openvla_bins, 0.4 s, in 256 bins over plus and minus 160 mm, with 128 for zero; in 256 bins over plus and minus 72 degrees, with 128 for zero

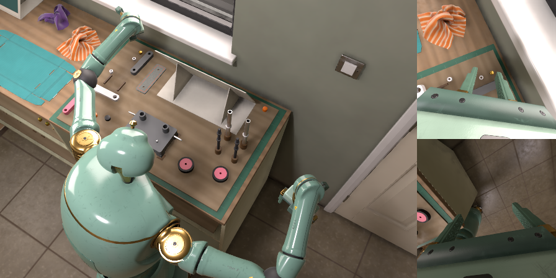R 298 253 1304, 0 48 87, 69 63 -35, 110. L -360 -473 1708, -24 -5 97, 92 -33 21, 40. Base. Camera 2248, 0 -48 -88

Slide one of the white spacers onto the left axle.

128 128 128 128 128 128 255 124 154 174 129 115 103 93 128 128 128
